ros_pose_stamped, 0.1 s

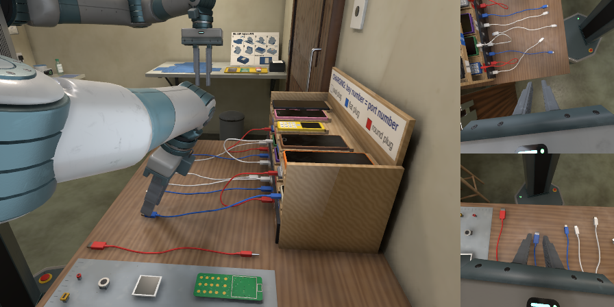R 441 -185 33, -40 16 -90, 38 92 0, 30. L 605 228 209, -5 -20 -98, -96 26 0, 24. Camera 524 -717 416, 16 88 -45, 98 -18 0
right_pose: {position: {x: 0.4414, y: -0.1851, z: 0.0334}, orientation: {x: -0.190, y: -0.957, z: -0.042, w: 0.215}}
right_gripper: {position: 0.0299}
left_pose: {position: {x: 0.6048, y: 0.2283, z: 0.2090}, orientation: {x: 0.604, y: -0.790, z: 0.064, w: 0.083}}
left_gripper: {position: 0.0239}

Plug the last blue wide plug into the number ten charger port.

right_pose: {position: {x: 0.4421, y: -0.1870, z: 0.0267}, orientation: {x: -0.186, y: -0.959, z: -0.041, w: 0.212}}
left_pose: {position: {x: 0.6048, y: 0.2282, z: 0.2091}, orientation: {x: 0.604, y: -0.790, z: 0.064, w: 0.083}}
